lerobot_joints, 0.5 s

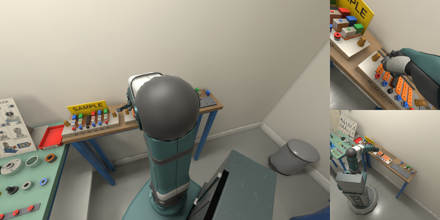R joints 29 -4 131 16 0, 445 -200 74, 0 0 -100, 87 -49 0, 0, tips 33 80 95, 29 111 121, 6 39 69. Torso joints 544. Base. Head -53 44. Camera -10 107 600, 43 -57 -69, -80 -60 0
{"j1.pos": 29.5, "j2.pos": -3.7, "j3.pos": 131.1, "j4.pos": 15.5, "j5.pos": 0.1, "grip.pos": 0, "thumb_x.pos": 33.5, "thumb_y.pos": 79.8, "thumb_z.pos": 94.8, "index_x.pos": 28.9, "index_y.pos": 110.6, "index_z.pos": 121.0, "middle_x.pos": 5.7, "middle_y.pos": 39.4, "middle_z.pos": 68.6, "t1.pos": 543.8, "forward.pos": 0.0, "left.pos": 0.0, "turn_left.pos": 0.0, "pan.pos": -52.9, "tilt.pos": 44.0}

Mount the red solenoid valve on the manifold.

{"j1.pos": 28.8, "j2.pos": -6.5, "j3.pos": 125.0, "j4.pos": 25.6, "j5.pos": -1.7, "grip.pos": 0, "thumb_x.pos": 33.5, "thumb_y.pos": 77.8, "thumb_z.pos": 94.8, "index_x.pos": 28.8, "index_y.pos": 109.6, "index_z.pos": 121.5, "middle_x.pos": 5.5, "middle_y.pos": 39.7, "middle_z.pos": 63.9, "t1.pos": 543.9, "forward.pos": 0.0, "left.pos": 0.0, "turn_left.pos": 0.0, "pan.pos": -52.9, "tilt.pos": 44.0}
